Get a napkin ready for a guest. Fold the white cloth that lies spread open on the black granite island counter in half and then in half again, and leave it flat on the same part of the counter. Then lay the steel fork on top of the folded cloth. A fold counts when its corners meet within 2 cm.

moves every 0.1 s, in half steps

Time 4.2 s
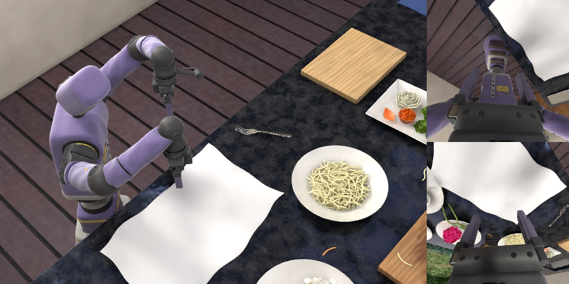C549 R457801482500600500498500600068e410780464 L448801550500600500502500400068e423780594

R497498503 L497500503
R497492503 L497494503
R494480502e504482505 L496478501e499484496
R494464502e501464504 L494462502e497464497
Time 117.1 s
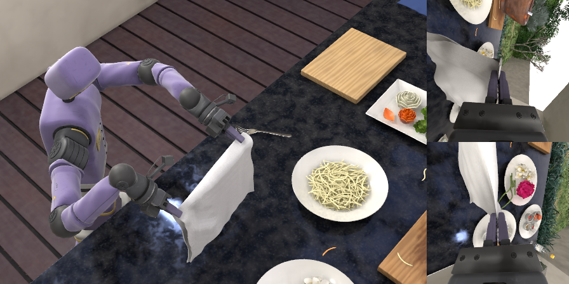C549 R459793444561579494567444451003e387791442 L501793502574541447533409476002e432786572

L495498504
hold
hold
hold
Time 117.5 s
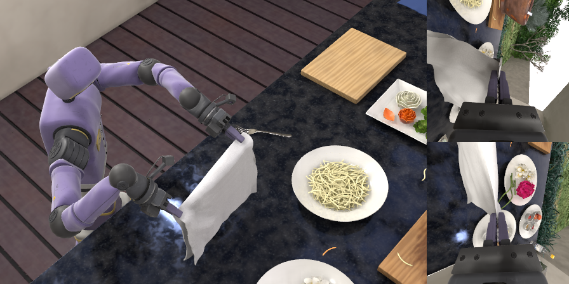C549 R459793444561579494567444451003e387791442 L501793502574541447533409476002e432785572

hold
L494500505
hold
hold
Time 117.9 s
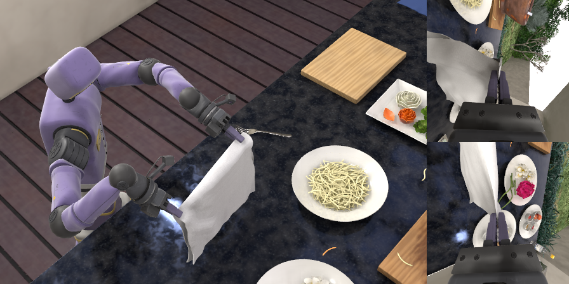C549 R459793444561579494567444451003e387791442 L501793502574541447533409476002e432786572

hold
hold
hold
hold
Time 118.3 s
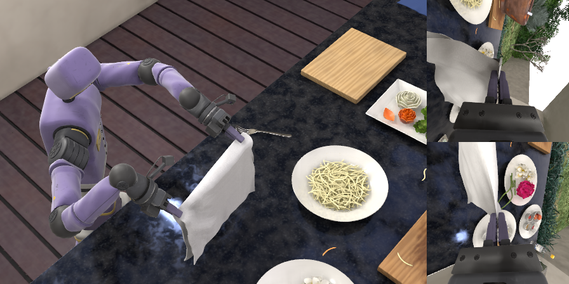C549 R459793444561579494567444451003e387791442 L501793502574541447533409476002e432786572

hold
hold
hold
hold
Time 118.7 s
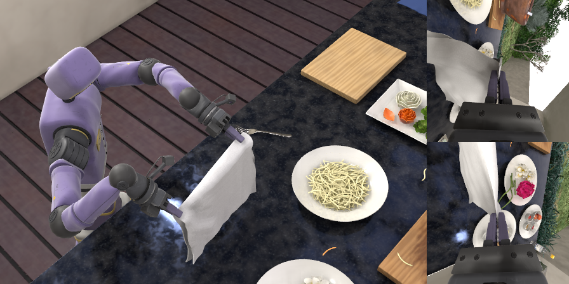C549 R459793444561579494567444451003e387791442 L501793502574541447533409476002e432786572

hold
hold
hold
hold
hold
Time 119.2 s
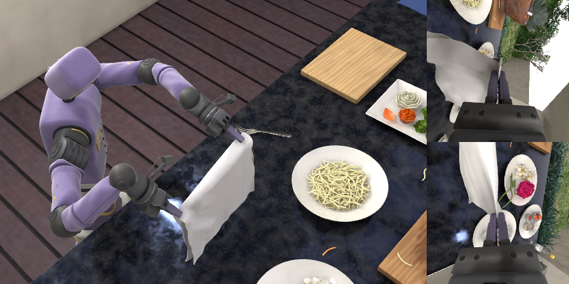C549 R459793444561579494567444451003e387791442 L501793502574541447533409476002e432786572

R516500500498494501500 L502502509497494497500
R534504498500488500500 L511506514498490494500
R549506496499486498500 L517508517496486493500
R555506494499484498500 L517508517496482493500
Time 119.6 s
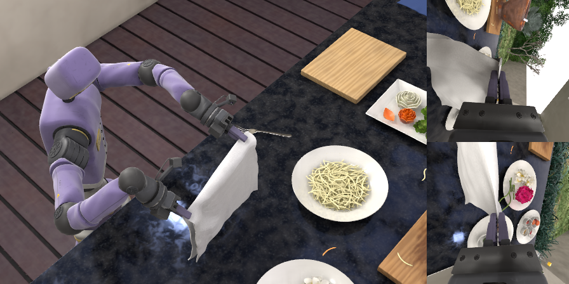C549 R467794443561579499571445456003e392789443 L504794504579537451531407480002e432787572

R553506495499484498500 L517508517496482493500
R547506495499486498500 L516508516496484493500
R539504497499488498500 L510506515496488495500
R526504500499490498500 L501506514497490497500
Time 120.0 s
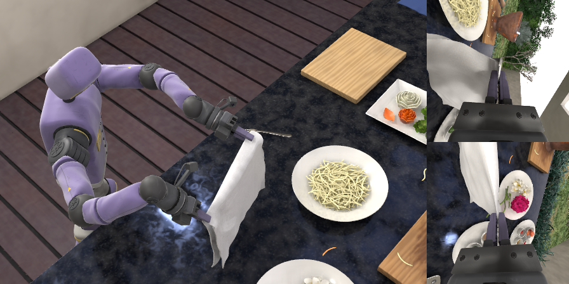C549 R478796441561579506575445464003e400786447 L508796507586532460529405486002e432789570

R492514509500494500500 L480516519502494506500
R458526519501498504500 L454528525507498515500
R436538527505500512500 L436540529511500522500e503494541
R427550531507500515500 L429550533511500529500
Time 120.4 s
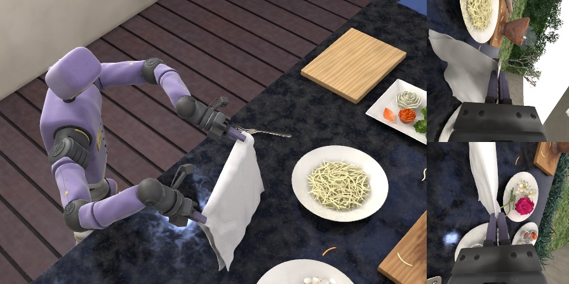C549 R472802445558581508578448466003e394790444 L501802511583541464538409483002e433788578

R427558531508500516500 L429558533514500533500
R429562530508500519500 L430564532514500533500
R432564530508500519500 L432566530513500531500
R432564530508500519500 L433566532513500528500
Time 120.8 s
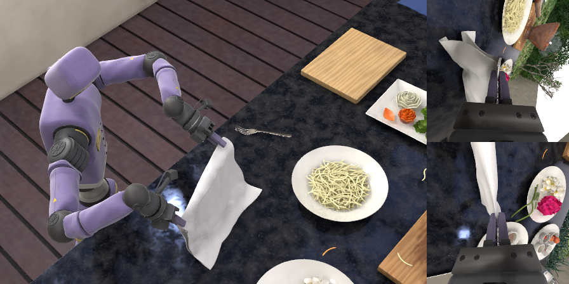C549 R457816451548587513584460463003e383797441 L486816518572562468557422475002e434790586

R432566530508498519500 L433566532513500528500e499512521
R433568529507500518500 L433568529513500528500e500510516
R435566528507500515500 L435568528512500527500
R435566528508500516500e460522505 L436570529512500527500
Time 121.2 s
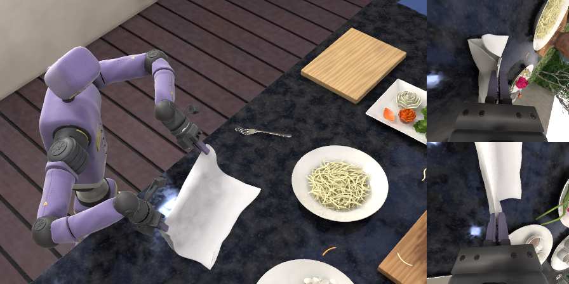C549 R443831458537591518588472461003e372801441 L472831524558577475571437469002e433793591

R435568528507500518500e464526507 L436568529512500527500
R435566528506500516500e462520508 L436568529510500525500
R435566528507500515500 L435568531509500524500
R436566527506500513500 L436568529511502522500
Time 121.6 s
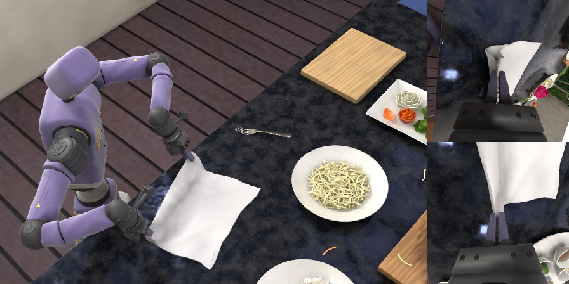C549 R430846464526594523590484460003e362806443 L458846530543588481581453465002e433799595

R442558524505500512500 L444560526509500521500
R448552522505500512500 L449554524508500519500
R457544517503498510500 L457544520507500515500
R467532514504498507500 L466534515505500512500
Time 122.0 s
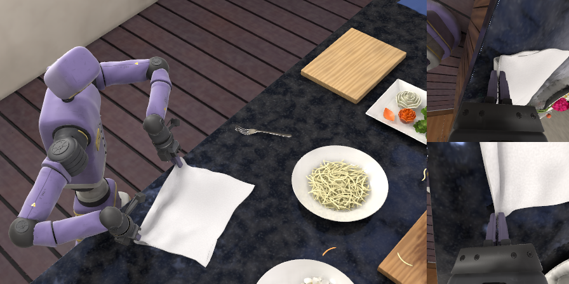C549 R419858468519595526591493460003e355806445 L448858535531594487586466462002e432805597

R481516508501500504500 L479518509
R493504504
L497502503
hold
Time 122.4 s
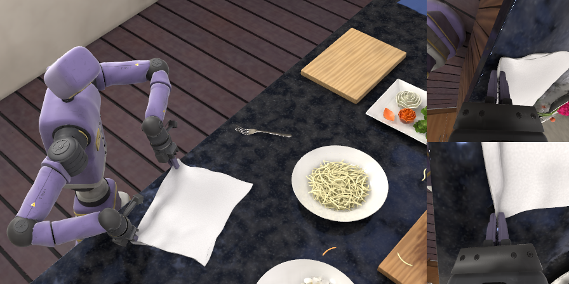C549 R417860469517595526591495460003e355806445 L446860535529595487587469462003e432807597

R496498501500500500515 L497500503500500500514
R496498501500500500512 L497498503500500500512
hold
hold
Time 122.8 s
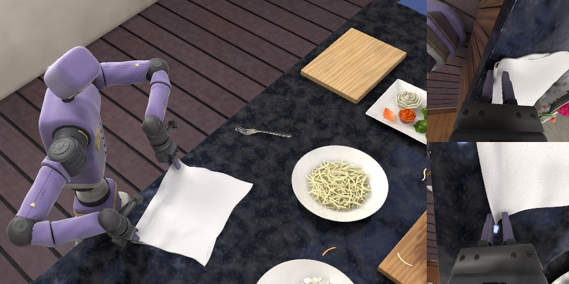C549 R417860469517595526591495460015e354806445 L446860535528595487587469462015e432807597

R497498503500500500518 L497498503500500500518
R491496505 L489496506e501490502
R482490507500500500529 L480492511500500500530
R477482506 L476482512
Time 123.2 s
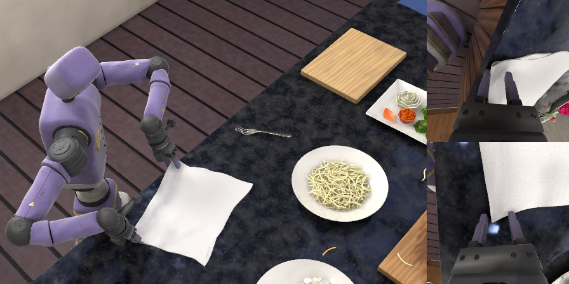C549 R415860470517595527591495460044e352806446 L444860537528595488587469462033e432805598

R476474502500500500507 L475474510500500500517
R481464495e482504510 L476464509
R490454490500500500508e491504505 L479454507
R514446486e520496489 L490452490
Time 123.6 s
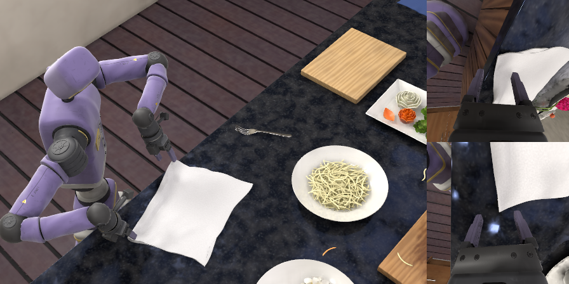C549 R411852468517595527591495460059e347807449 L439852538529595487587469462050e432801600

R541442484500502500503e552490475 L498458473
R569452495500514503500e581484467 L499472462503502503500
R584468508498528507500e600478467 L495488460504502507500
R581478516498538507500 L494496468502500509500
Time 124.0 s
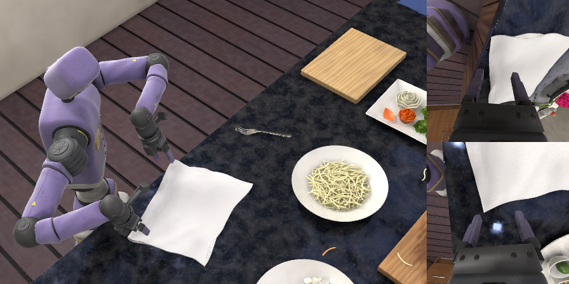C549 R425842467517596524587498450062e363803442 L439846530526596489588472461050e434798591

R569484521498544507504 L492498478503502510500
R559488521496546508500 L490498482505502509500
R555490519496548508500 L490498482505502509500
R553494521498548510500 L492498484503502510500
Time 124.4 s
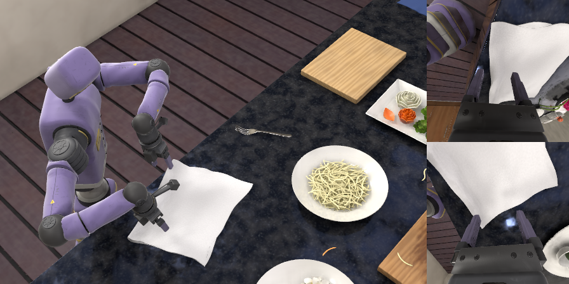C549 R439839470517597517564502424066e380799441 L437846525518598493589480459050e434798585

R553496521498548510503 L493498482503500510500
R555496522498548507500 L492498481504500507500
R555498522498548507500 L492500478504502507500
R556500524496548508500 L491500476502502509500
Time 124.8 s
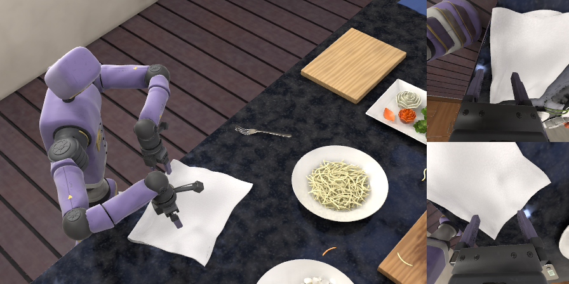C549 R452839474514599510533505406068e396796444 L436846520511599496590488458050e434798578

R557502525496546508500e576484536 L492500475501500507500
R557504525498546510500e572486539 L492502475502500506500
R556506527498548510500e568488545 L492504475502502506500
R551510528496548508500 L492504475502502506500
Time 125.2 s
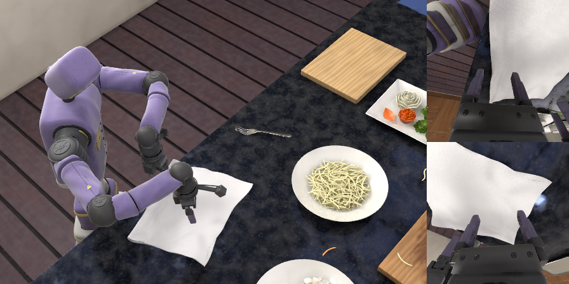C549 R465840479507600504497504400068e411793452 L435846514505600498590494457050e434799571

R549512527495546507500 L492502478502500506500
R542512525498540507500 L493502479501500504500
R535510523499534506500 L493504482501500504500
R527510520498528504500 L494504487
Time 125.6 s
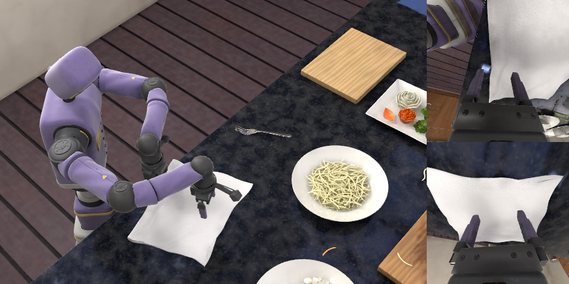C549 R475843484501600501466502406068e422793462 L434847509501600500590499457050e432800565

R520508515497522503500 L494502489501502502500
R510504510497514500500 L496500495
hold
R497498503500500500500
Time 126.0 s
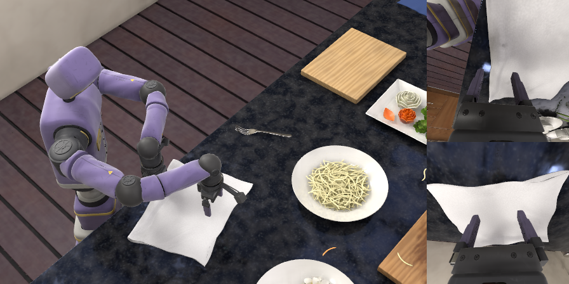C549 R478845486500600500456500410068e425794466 L434848507500600501590500456050e431800563

hold
hold
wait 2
L498498501
hold
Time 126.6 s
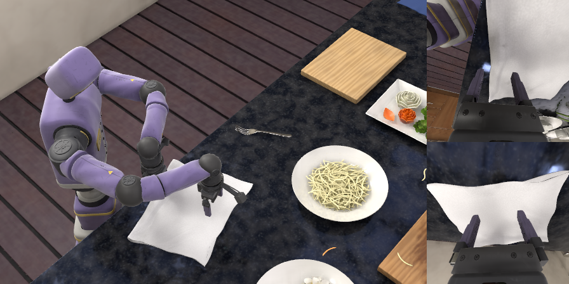C549 R478844486500600500456500410068e425794466 L434848507500600500590500456050e431800563

L498498501
hold
hold
L498518494497500500505
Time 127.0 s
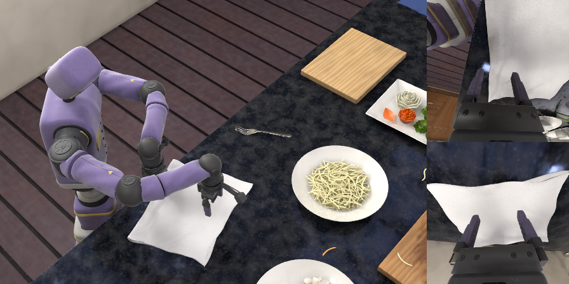C549 R478844486500600500456500410068e425794466 L434848507500600500590500456050e431800563

L497540487
L497548490
L496546495
L497540500
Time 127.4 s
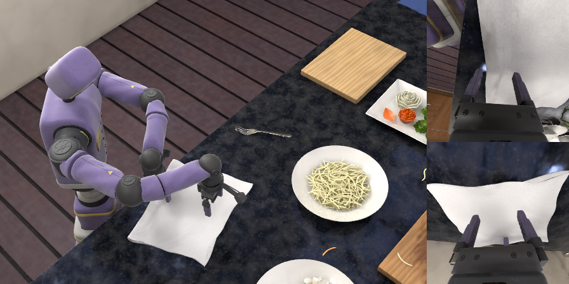C549 R478844486500600500456500410068e425794466 L434859504500600500590500456055e430806561

L497530503500498500488
L494516505
L489504506499500498479
L488498507
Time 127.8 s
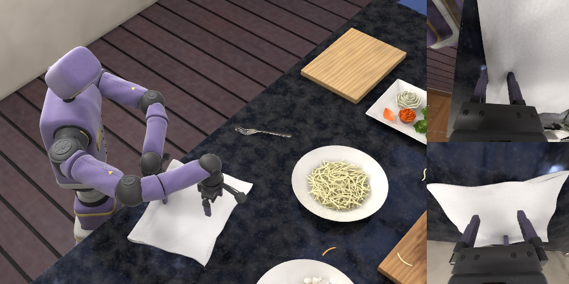C549 R478844486500600500456500410068e425794466 L433862505500600499590500457034e430808561

L488498507500500500490
L489498506e501494502
L489498506500500500490
L488498507500500500490
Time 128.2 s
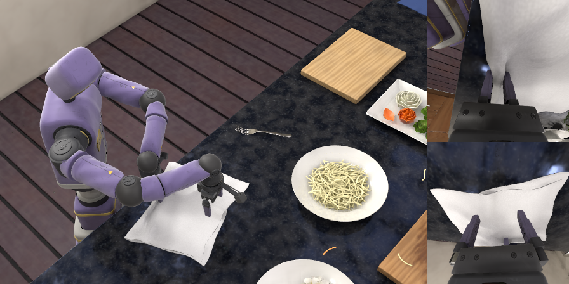C549 R478844486500600500456500410068e425794466 L431862506500600500590500457018e430807562

L489498506
L494498505500500500491
L495498504500500500491
hold
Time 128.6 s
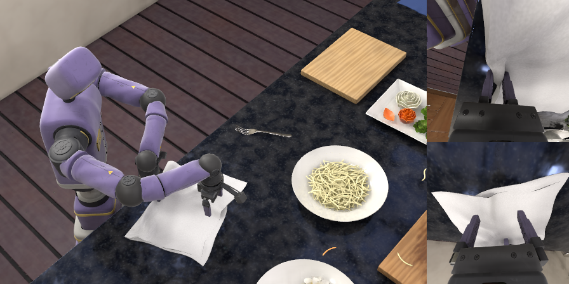C549 R478844486500600500456500410068e425794466 L431862506500600500590500457016e431807562

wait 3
L497498503500500500515
hold
hold
L497498503500500500495
L497500503500500500486
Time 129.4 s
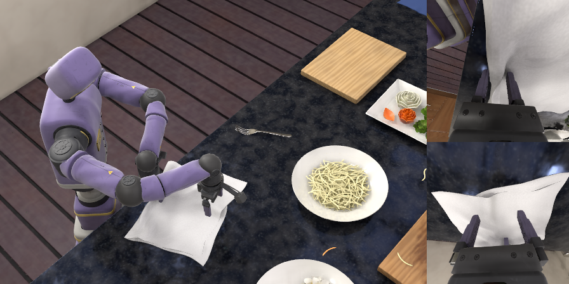C549 R478844486500600500456500410068e425794466 L430862506500600500590500457027e431807562

hold
hold
hold
hold
hold
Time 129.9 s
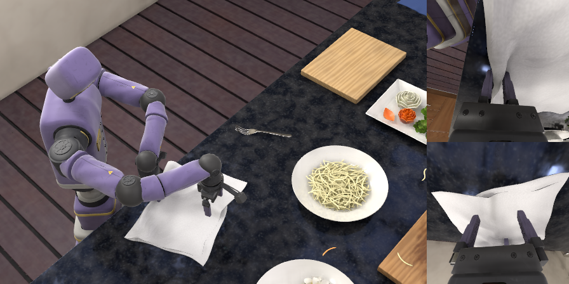C549 R478844486500600500456500410068e425794466 L430862506500600500590500457017e431807562

R494498502500498500500 L497496503499500498507
R482496500502486496500 L498490501
R466496497502472490497 L498484501500500500508
R452496493505460488500 L498478501
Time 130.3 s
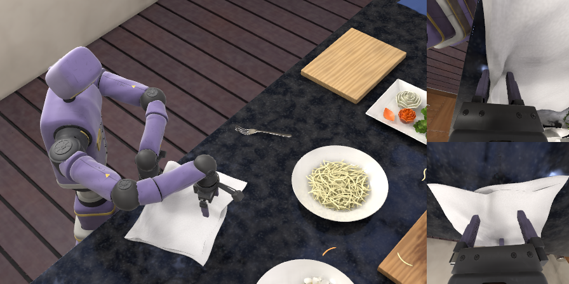C549 R475844485503600501467502406068e422794461 L431860506500600499590500457032e431807562

R445494491507452486494 L500476503500500500505
R441494489506450485500 L501474507
R439496488506450485500 L503472516500500500505
R439496488507448486500 L506470529
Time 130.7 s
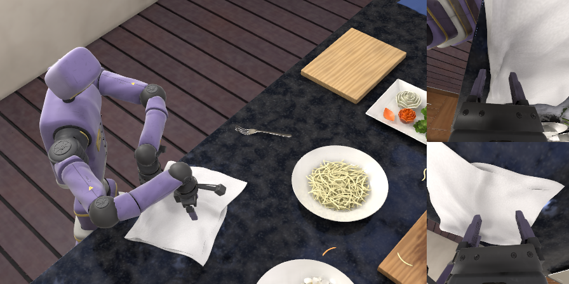C549 R463844483513599509504508400062e408795450 L431855507500600499590500457042e432804564

R437496487507448486495 L510470541500500500504
R435496484507450486500 L512474549
R430496485509450485500 L512478555502502499503
R426498486509448485500 L512486555
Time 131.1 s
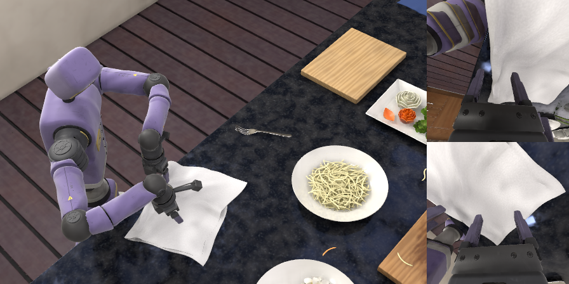C549 R449843479519596521543511410057e390798442 L434849517500600499590499456049e434801574

R422502487507448486497 L511494551
R419506489507450486507 L514500548
R417510491505452488500e409514506 L513502547
R418514492505454488500e416520512 L512502542
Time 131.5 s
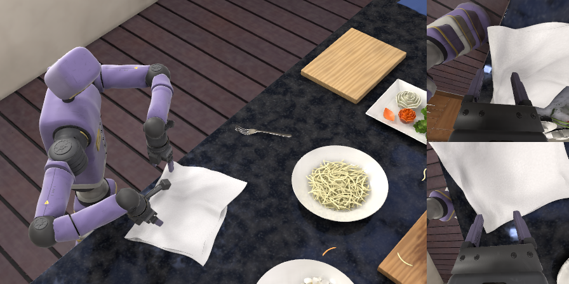C549 R431844476520592533575507434054e369801441 L438849528501600499590499456049e434801584

R425514494504460489500 L511502538500500500503
R438512494504468492500 L507504531
R452510495503476495503 L505504525
R473506499503486497500 L504502515
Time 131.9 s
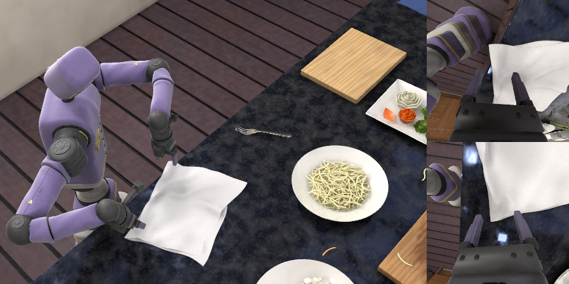C549 R418847475518590540589502455057e354803445 L440849534500600499590499456052e434801591

R490502500500496500495 L499500506
hold
R497498503
hold
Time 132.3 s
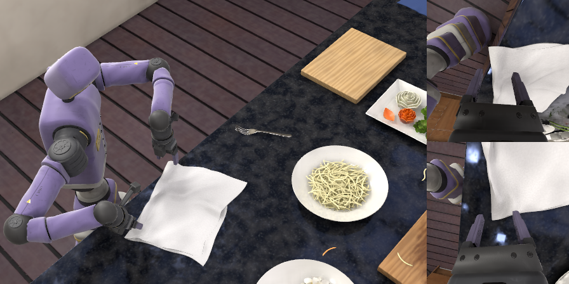C549 R417848475517590540590502456052e353803445 L440850535500600500590499456052e434801591

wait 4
R498500501
hold
R498498501
hold
hold
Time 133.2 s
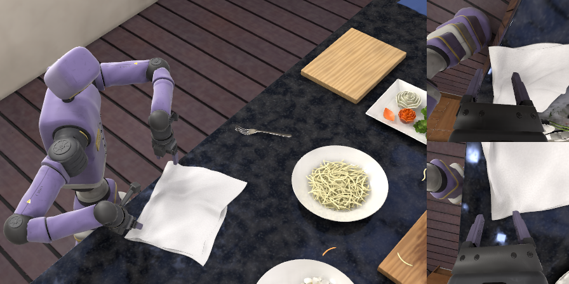C549 R417848475517590540590502456052e353803445 L440850535500600500590499456052e434801591

R499520511500500500503 L508518501499500498507
R502542519 L516536500499498496510e501512494
R501548514 L511542501
R499546508500498500495 L504540502499500498500
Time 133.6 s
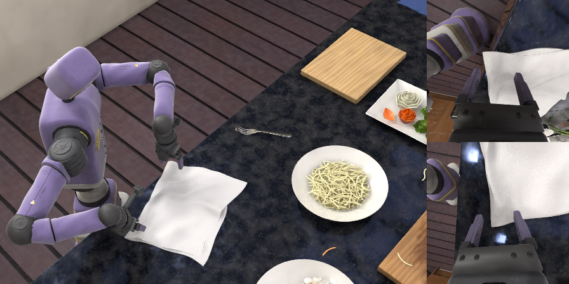C549 R418855477517590541590503456055e356803444 L443856535502600499590498457062e434804590

R495538504 L500534503
R497528503500500500488 L498526501499500498490
R500514500 L502514499
R504502499499500498493 L506502498499500498481
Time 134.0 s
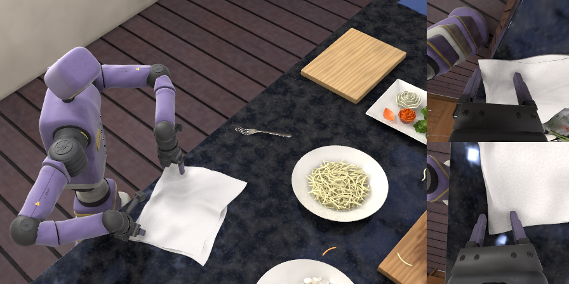C549 R418862477516590541590503457043e358803444 L443862534503600499590497457052e433807590

R506502498 L507498496
R506502498500500500490 L507498496500500500492
R506502498500500500490 L509500498
R504502499500502500494 L506498498500500500493
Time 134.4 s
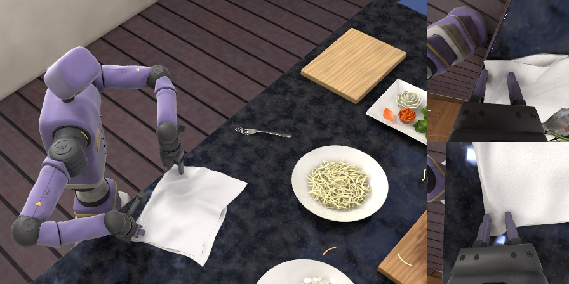C549 R419862476517590541590502457026e359803443 L446862533503600499590497457035e434808589

R506502498 L498498501
R504502499500500503492 L493498504500500500490
R504502499 L491500505500500500490
R506502498500500500495 L492500506500500500494
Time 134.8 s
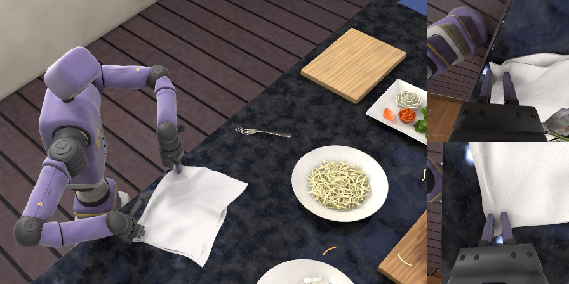C549 R421862476517590541590503457013e361803443 L445862533503600499590497457019e434807589

R506502498 L492500506
R506502498 L491502505
R507502499500500500495
R506502498
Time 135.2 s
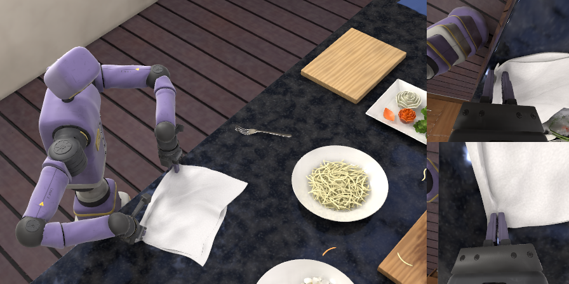C549 R422862475517589541590503457002e362803442 L444862534503600499590497457014e433808589

hold
R500502500 L498500504500500500505
hold
hold
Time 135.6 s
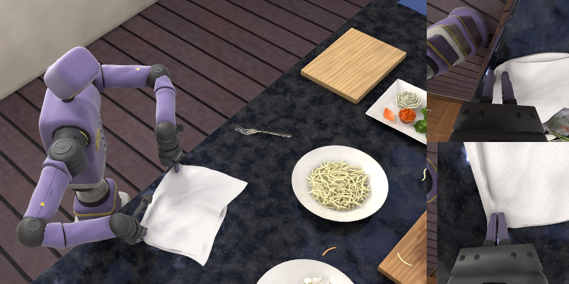C549 R423862475517589541590503457002e363803442 L444862534502600499590497457018e433808590

L498500501500500500497
hold
L497500503499500498496
L497500503
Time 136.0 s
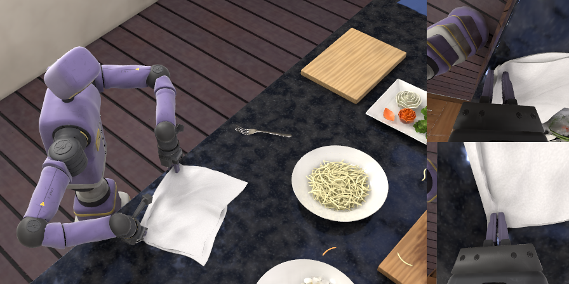C549 R423862475517589541590503457002e363803442 L444862534503600498590497457014e433808590

hold
hold
R494502505497500500514 L495500504500500500508
R489502506497500500518 L491500505500500500517
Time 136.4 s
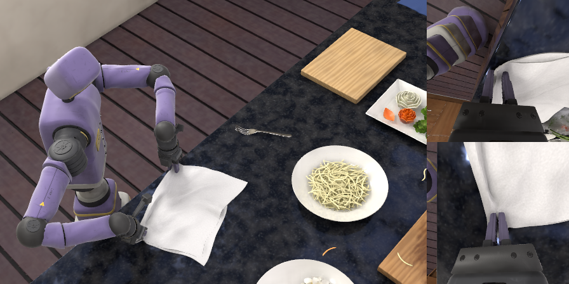C549 R423862475517590541590502457010e363803442 L444862534503600498590497457014e433808590

R487502506 L489500506
R488500507500500500513 L491498505500500500527
R488500507 L491494505
R488496505501500502503 L489488506500500500503
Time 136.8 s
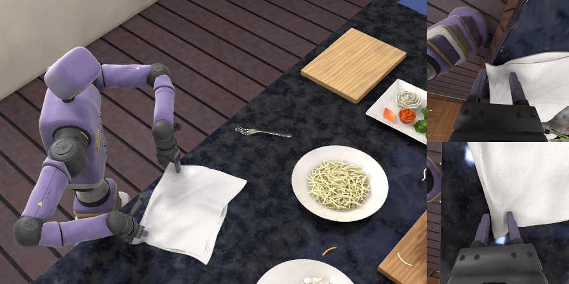C549 R421862476517590541590502457033e361803443 L442862535503600498590497457045e433808591

R493472504e491504502 L489466506
R503444503500502500500e494508502 L489442506
R530436509498514501500 L497434515500504500500
R558440517498526501500 L506438523501510502503
